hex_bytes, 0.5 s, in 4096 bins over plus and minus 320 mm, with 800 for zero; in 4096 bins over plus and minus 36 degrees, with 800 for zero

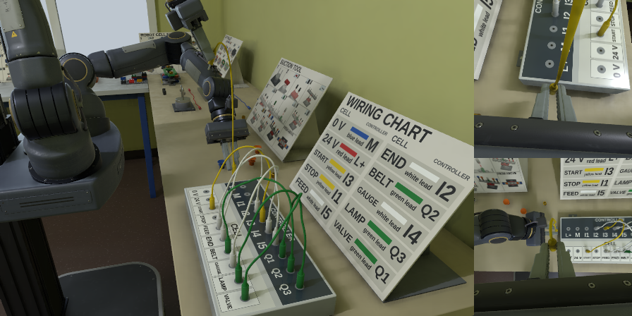R -66 115 807, 39 91 15, 33 1 -94, 11. L -12 408 831, 19 77 -60, -96 1 -28, 10. Base. Camera 1267, 0 42 91, 100 0 0

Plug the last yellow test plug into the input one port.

800800800800800800FFF8607F9784800800800FF8800800800
